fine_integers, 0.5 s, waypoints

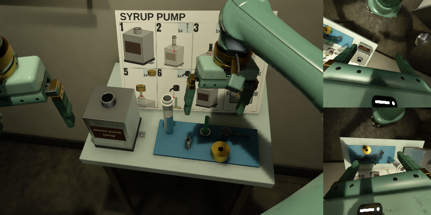R 425 -369 213, -15 18 -97, 0 98 18, 110. L 347 -39 337, 0 0 -100, 0 100 0, 110. Camera 74 -244 696, 61 -2 -79, -10 -99 -6
42496,-36860,21274,216,-29752,-2662,11000,34673,-3898,33700,0,-31411,-22,11000

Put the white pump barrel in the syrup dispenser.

50765,-27217,23686,4,-31407,-3,11000,34637,-3883,33710,2,-31407,-5,11000
